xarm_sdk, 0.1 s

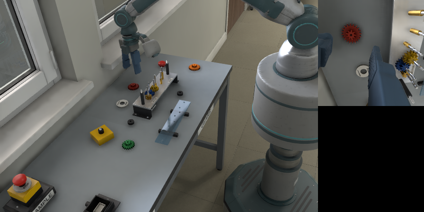R 610 314 113, -11 0 -99, -99 5 11, 64. Base. Camera -342 1108 858, 57 -55 -61, -73 -68 -8
arm.set_servo_cartesian([610.4, 314.5, 112.8, 173.8, -0.2, -92.6])
arm.set_gripper_position(607)
base.move(0.0, 0.0, 0.0)

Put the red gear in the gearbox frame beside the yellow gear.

arm.set_servo_cartesian([624.2, 313.4, 68.0, 174.1, 0.1, -89.6])
